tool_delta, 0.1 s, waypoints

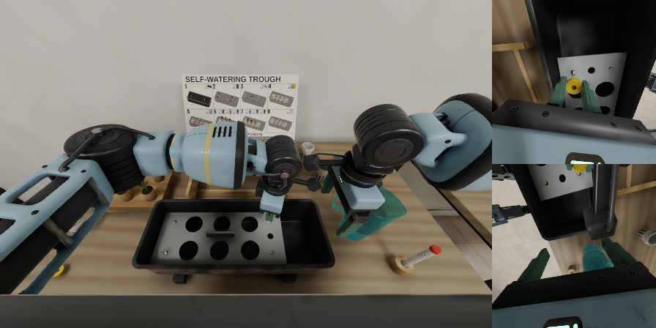R 203 366 213, 0 100 0, 0 0 100, 99. L 70 454 255, 0 100 0, -30 0 -95, 27. Base. Head 0 46. Camera 1408, 0 72 70, 100 0 0

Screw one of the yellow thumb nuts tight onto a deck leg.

R500500499500500500500 L500500508500500500473 B500500500 E500503
